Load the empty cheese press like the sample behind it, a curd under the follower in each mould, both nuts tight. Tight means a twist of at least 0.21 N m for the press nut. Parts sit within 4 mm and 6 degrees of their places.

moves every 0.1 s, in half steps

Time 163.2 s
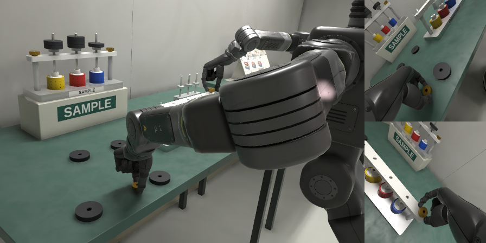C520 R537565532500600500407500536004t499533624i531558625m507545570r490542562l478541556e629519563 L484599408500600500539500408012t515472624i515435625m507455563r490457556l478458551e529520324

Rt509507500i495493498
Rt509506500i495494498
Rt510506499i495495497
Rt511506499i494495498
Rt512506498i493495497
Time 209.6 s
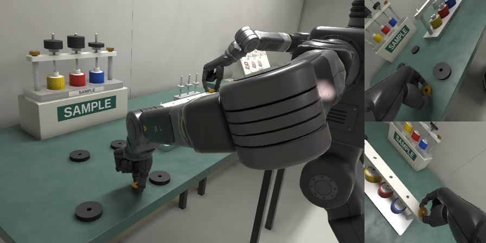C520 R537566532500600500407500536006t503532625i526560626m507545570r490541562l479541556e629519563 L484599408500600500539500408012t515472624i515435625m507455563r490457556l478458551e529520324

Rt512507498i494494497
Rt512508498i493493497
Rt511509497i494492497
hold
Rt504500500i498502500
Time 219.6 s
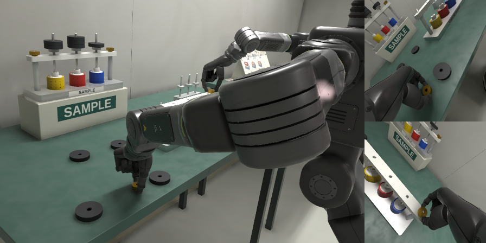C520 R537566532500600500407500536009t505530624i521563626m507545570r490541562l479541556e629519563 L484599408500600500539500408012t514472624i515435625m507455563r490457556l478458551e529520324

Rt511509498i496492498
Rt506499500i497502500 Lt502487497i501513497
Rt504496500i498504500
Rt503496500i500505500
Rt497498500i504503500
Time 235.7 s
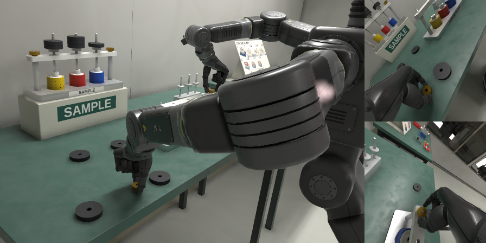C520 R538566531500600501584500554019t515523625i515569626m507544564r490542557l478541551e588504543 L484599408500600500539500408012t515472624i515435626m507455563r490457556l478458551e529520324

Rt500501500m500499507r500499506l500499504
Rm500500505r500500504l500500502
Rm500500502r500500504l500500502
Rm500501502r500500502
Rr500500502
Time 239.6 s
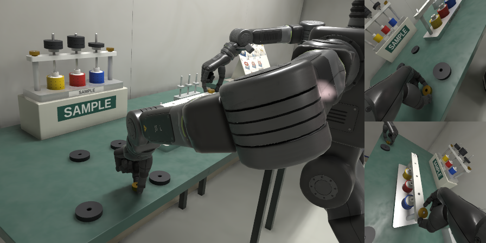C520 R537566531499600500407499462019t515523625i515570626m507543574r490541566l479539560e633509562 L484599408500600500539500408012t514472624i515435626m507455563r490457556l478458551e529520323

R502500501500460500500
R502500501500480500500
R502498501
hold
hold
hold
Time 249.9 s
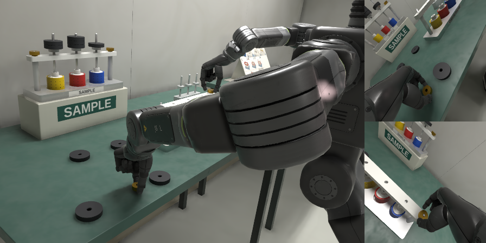C520 R535565531499600499411499545017t516521625i515563626m506544574r490540566l479539560e626511562 L484599408500600500539500408012t514472624i515435626m507455563r490457556l478458551e529520324

Rt499503499i500493500
Ri500493500
Rt500508498i501495498m500500499
Rt500513498i502491496m500500497r500501498l500500498
Rt501518496i503487494r500500497l500500497
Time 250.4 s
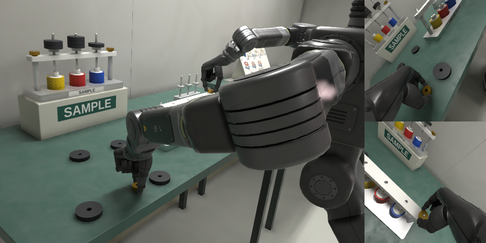C520 R535565531499600499411499546014t516522625i516557626m506544573r490540566l479539559e626511562 L484599408500600500539500408012t514472624i515435626m507455563r490457556l478458551e529520324

Rm500500497r500500497l501500497
Rm500500497r500500497l501501497
Ri501487495m500500497r500500497
Rm500500497r500500497l500500498
R502498501m500500497r500500497l500500498
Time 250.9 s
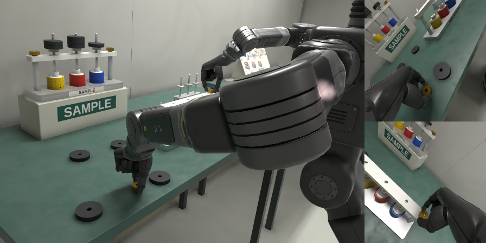C520 R535565531499600499411499546012t516523625i516557626m507544569r490540561l479540555e626511562 L484599408500600500539500408012t514472624i515435626m507455563r490457556l478458551e529520324

hold
Rm500500497r500501497l500501498
Lt502488497
Rm500500497
Rm500501498r500501499l500501499
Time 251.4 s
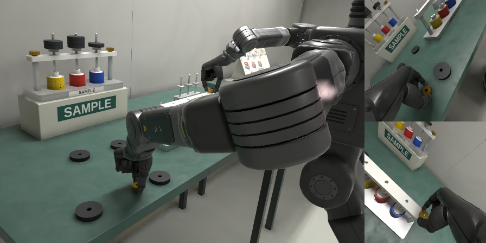C520 R535565531499600499411499546012t516523624i516557626m507544565r490541557l479540552e626511562 L484599408500600500539500408012t515472624i515435626m507455563r490457556l478458551e529520324

hold
hold
Rm500500499r499501499
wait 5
R501498503499504502500
R501498503499512502500
R502498501500520500500
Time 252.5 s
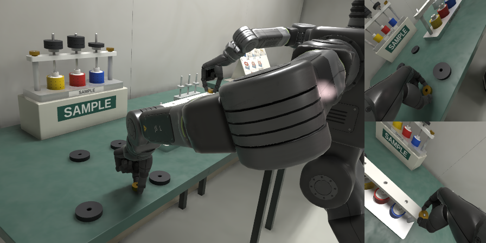C520 R535565531498600498412499548013t516523625i516557626m507545563r490542556l478541551e625511562 L484599408500600500539500408012t515472624i515435626m507455563r490457556l478458551e529520324

R500498500500522500500
R500498500500522500500
R502498501500522500500
R502498504500522500500t498512497r500501499
R503498502500522500500
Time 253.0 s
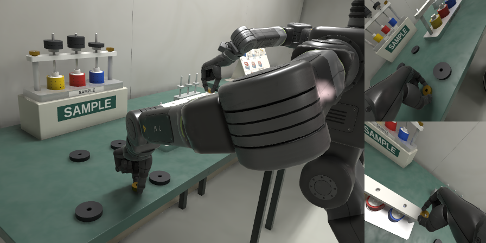C520 R535565530498600499423499564008t517528624i516556625m507545562r490542556l478541551e620511560 L484599408500600500539500408012t515472624i515435626m507455563r490457556l478458551e529520323

R502498501500524500500
R502500501500524500500
R503500502501522498500
R503500502501522498500t499508498i501492497
R503502502499522497500t499503499i500497499
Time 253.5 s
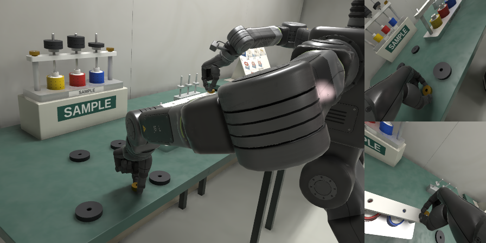C520 R534565530497600500438499578000t517534622i517549623m507545562r490543556l478541551e614511559 L484599408500600500539500408012t515472624i515435626m507455563r490457556l478458551e529520323

R503502502498522499500t499501500i500499500m500500502r500500502l500500501
R503502502500522500500t499502500i500498500r500499502
R503502502500522500500t499503500i500497500
R502502501499522497500t500506499i501496499
R501502503499524497500t500508498i501494498r500501499
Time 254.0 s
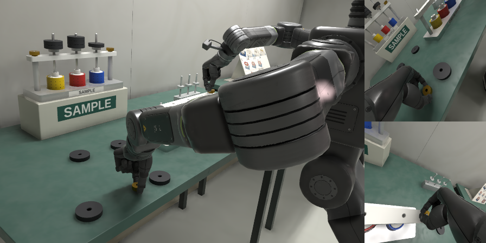C520 R534565530497600500457499590000t516535623i517547623m507545564r490542558l478541552e608511557 L484599408500600500539500408012t515472624i515435626m507455563r490457556l478458551e529520324

R502502501500522500500t500508498i501493497m500500499
R500500500500522500500t500508498l500500499
R500500500500522500500t499498501i499505502m499499510r500497509l501498508
R499500502500522500500t499502501i499504502
R499498502500522500500
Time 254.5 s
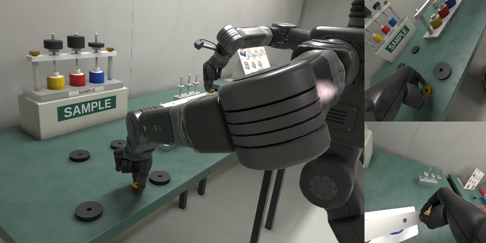C520 R534565530498600500474499597000t515535624i517548624m506544569r490540562l479540556e603512554 L484599408500600500539500408012t515472624i515435626m507455563r490457556l478458551e529520324

R500498500500522500500t500504501
R502500501500496500500t500504500
Rt500505500
Rt500503499i500497499
Rt500507498i501493498m501500499r500501499l500500498
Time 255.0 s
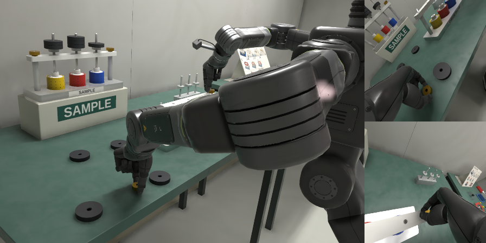C520 R533565530498600500478499598000t515539625i517551626m506544574r490540566l479539560e602513554 L484599408500600500539500408012t515472624i515435626m507455563r490457556l478458551e529520324

R502498501t501511496i502488496m501500497r500500497l500500497
Rr500500498l501500498
Rt501504498i501497499m500500499
Rt500492499i498513501m500500502r500500501l500500501
Rt500485500i498522501m500500503r500500502l500500502 Lt500488497
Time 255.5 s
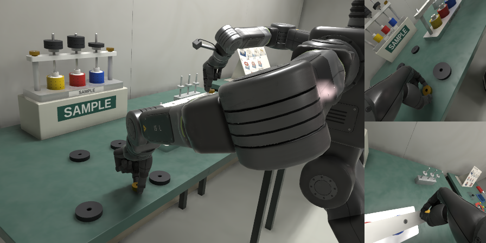C520 R533565530498600500478499598000t515538624i517551625m507544572r490540564l479539558e602513554 L484599408500600500539500408012t515472624i515435626m507455563r490457556l478458551e529520324

Rt500485501i498519500
hold
Rt500496500
hold
hold
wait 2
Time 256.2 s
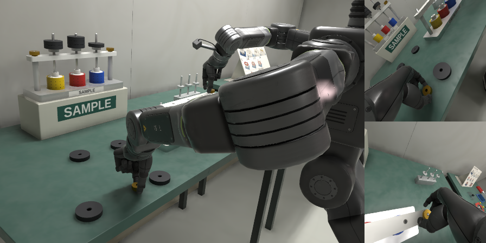C520 R533565530498600500478499598019t515523624i515570625m507544574r490540566l479539559e602513554 L484599408500600500539500408012t514472624i515435626m507455563r490457556l478458551e529520324

hold
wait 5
R502500501500494500500
R502500504500472500500
R503500509500450500500
R505498510500438500500
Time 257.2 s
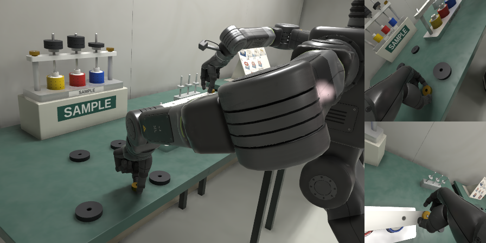C520 R533565531498600500460499592019t515523624i515570625m507544574r490540566l479539559e607513556 L484599408500600500539500408012t514472624i515435626m507455563r490457556l478458551e529520324

R505498508500436500500
R503498507499438502500
R502498508499438502500
R502498508500438500500t497501500
R502500508500438500500t495502500
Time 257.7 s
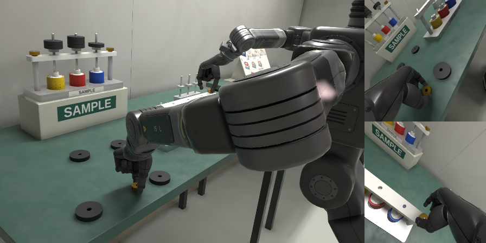C520 R533565531499600499414500550022t520520625i515570625m507544574r490540566l479539559e622514561 L484599408500600500539500408012t514472624i515435626m507455563r490457556l478458551e529520323

R502500504500510500500t493503500
Rt492505499
Rt491506499
Rt494506498
Rt495508498
Rt495505498i500503500
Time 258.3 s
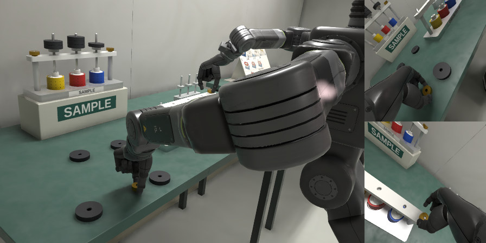C520 R533565531499600499419499558022t515520625i515570625m507544574r490540566l479539559e621515561 L484599408500600500539500408012t514472624i515435626m507455563r490457556l478458551e529520324

R500498507500506500500t495499499i500508500
R500498507500510500500t495496499i500509500
R500498507500510500500t495496499 Lt502488497
R500498504499510502500t497497499
R501500503500508500500
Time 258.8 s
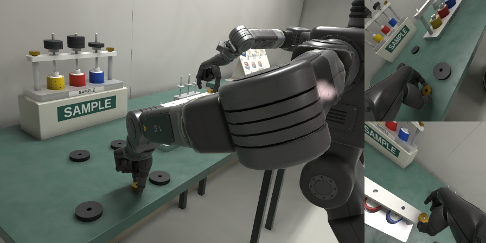C520 R533565532498600499423499563033t511514624i515580625m507544574r490540566l479539559e620515561 L484599408500600500539500408012t514472624i515435626m507455563r490457556l478458551e529520324

R502500501500508500500e492492497
R502500501500508500500t501500500
R502498501500510500500t502500501
R502500501500508500500t503500501
Rt503500501
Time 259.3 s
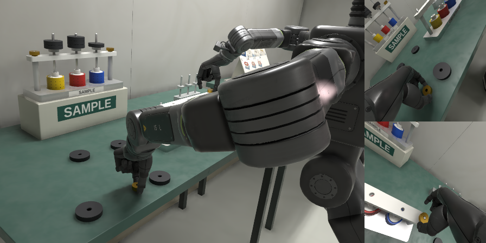C520 R534565532498600499427499569034t512513624i515580625m507544574r490540566l479539559e618514560 L484599408500600500539500408012t515472624i515435626m507455563r490457556l478458551e528520324

R500498500500502500500
hold
hold
hold
hold
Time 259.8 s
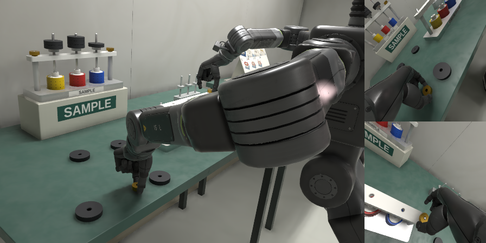C520 R533565532498600499428499570033t515513624i515580625m507544574r490540566l479539559e617514560 L484599408500600500539500408012t515472624i515435626m507455563r490457556l478458551e528520324

hold
hold
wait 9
R502500501500490500500
R502500504500474500500
R504498505500462500500
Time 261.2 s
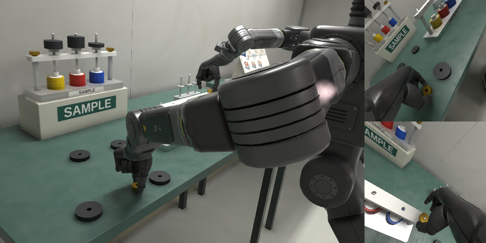C520 R533565532499600499423499563033t515513624i515580625m507544574r490540566l479539559e619514560 L484599408500600500539500408012t515472624i515435626m507455563r490457556l478458551e528520324

R504498505500460500500
R502500504500460500500
R502500504499458502500
R501498506499466502500
hold
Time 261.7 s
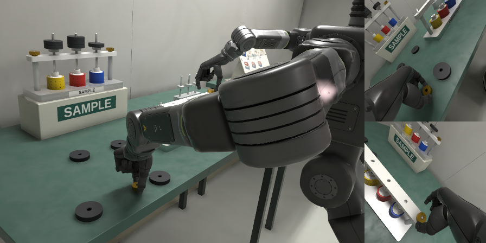C520 R534565532499600499405499532035t516511625i515580625m507544574r490540566l479539559e628516562 L484599408500600500539500408012t515472624i515435626m507455563r490457556l478458551e528520324

Rt499503500
R501500503
Rt499504499
hold
Rt499505499
hold
Rt500505500
Rt500505500
hold
Rt500502500i500495500
Rt500501500
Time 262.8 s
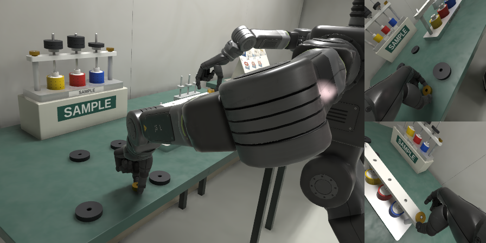C520 R534565533499600499405499531034t515512624i515579625m507544574r490540566l479539559e628516562 L484599408500600500539500408012t515472624i515435626m507455563r490457556l478458551e528520324

R501500503i500495500
Rt500501500i500495500
Ri500495500
Ri500495500
Ri500495500
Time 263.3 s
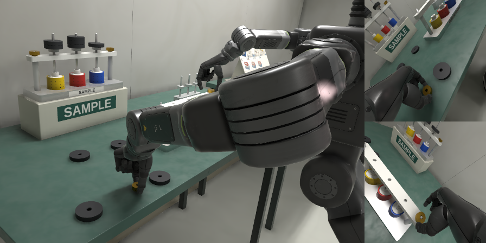C520 R534565533499600499405499531031t515511624i515570626m507544574r490540566l479539559e628516562 L484599408500600500539500408012t515472624i515435626m507455563r490457556l478458551e528520324

Ri500495500
Ri500495500
Ri500494500
Ri500494500
Ri501494500
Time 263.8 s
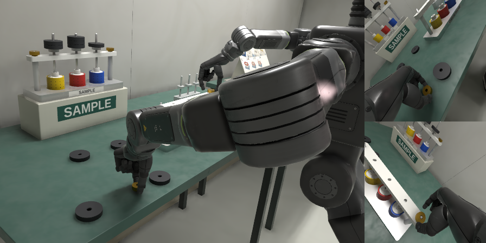C520 R534565533499600499405499531027t515511624i515562626m507544574r490540566l479539559e628516562 L484599408500600500539500408012t515472624i515435626m507455563r490457556l478458551e528520324

Ri501494500
Ri501494500
Ri500494500
Ri500494499
Rt500507500
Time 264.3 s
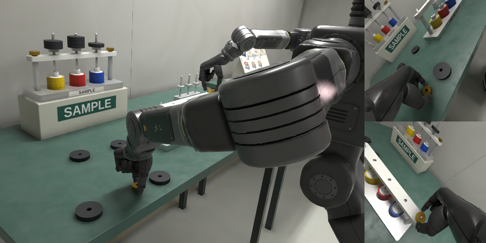C520 R534565533499600499405499531023t515511624i516553626m507544574r490540566l479539559e628516562 L484599408500600500539500408012t515472624i515435626m507455563r490457556l478458551e528520324

Rt501516498i502490495m500500498r500501498l500500498
Rt502526496i504482491m500500497r500500497
R501498503t503532493i505477487m500500497l500500497
Rm500500497r500500497
Rt503532493i505476488m500500497r500500497l501501498
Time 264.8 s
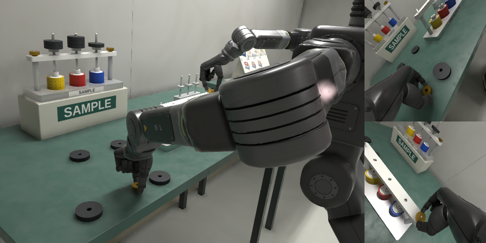C520 R534565533499600499405499531018t515514624i517550624m507544571r490540562l479539557e628516562 L484599408500600500539500408012t515472624i515435626m507455563r490457556l478458551e528520324

R501498503m500500497l501501498
Rm500500497r500500497l501501498
Rt503528493i504483490m500500497l500500498
R498506503500500500500i501496497m500500497r500501497l500500498
R498504503t503520494m500500497l500500498
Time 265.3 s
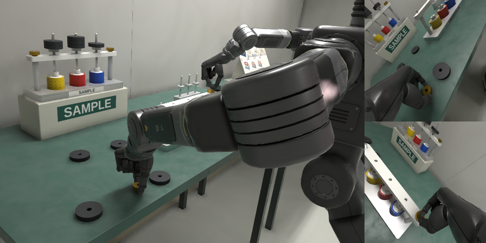C520 R535564532499600499405499531000t514526623i520534617m507544566r490540558l479540553e629515562 L485598408500600500539500408012t515472624i515435626m507455563r490457556l478458551e528520324

R497502505m500500497r500501498
Rm500501498r500501499l500501499
Ri501494496l500501499
Rr499501499
Rr499501499
Rt502518495i501495497r500501499
Rt502515496i500497499
Rt502512497i500499500
Rt502510497i500501500
